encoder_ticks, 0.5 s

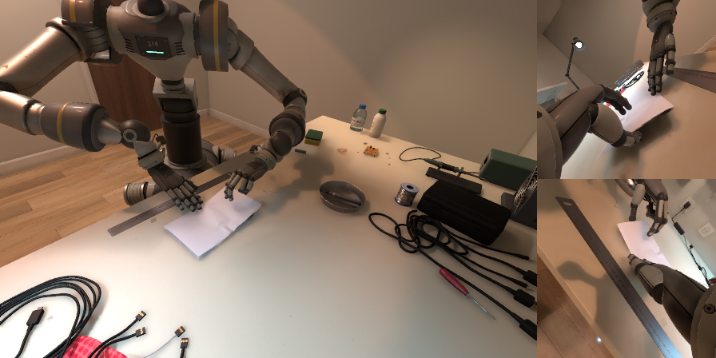R joints 95 26 -100 112 -137 53 -142, 526 66 738, -4 -7 -100, 48 87 -8, 25, tips 46 87 62, 22 120 82, 4 130 85, -15 123 80, -34 103 71. L joints 10 54 -3 115 97 -28 -54, 560 239 772, 36 -35 -87, -61 61 -50, 39, tips 12 -14 104, 20 -65 106, 5 -65 105, -8 -34 55, -18 -33 50. Torso joints 147. Camera 1106 242 1202, -82 13 -56, 10 99 7
3123,2341,909,3322,484,2646,430,25,46,87,62,22,120,82,4,130,85,-15,123,80,-34,103,71,2164,2664,2008,3359,3149,1726,1436,39,12,-14,104,20,-65,106,5,-65,105,-8,-34,55,-18,-33,50,147

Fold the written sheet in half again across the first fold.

3127,2335,904,3314,500,2656,425,10,46,87,62,22,120,82,4,117,97,-15,123,81,-34,104,71,2160,2672,2015,3368,3147,1728,1448,23,13,-22,104,20,-55,106,5,-56,105,-8,-34,56,-18,-33,50,147
